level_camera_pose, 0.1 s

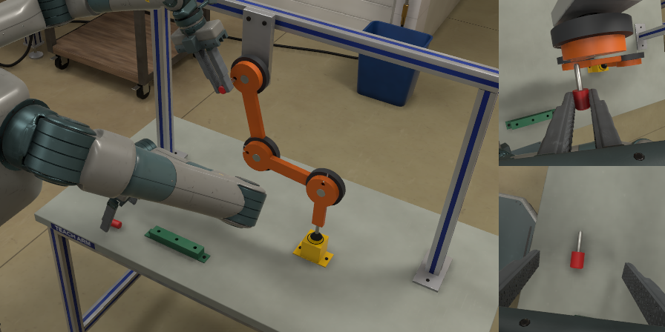R -311 1246 1364, -32 93 18, 46 -1 89, 118. L -28 841 1393, 43 90 -9, 78 -42 -46, 21. Camera 1299, 3 61 79, 100 -4 0
R422811591468593518546499589118 L493710598543590491578458454021

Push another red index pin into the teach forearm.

R421812591469594515544500590118 L493710598543590492578458454000
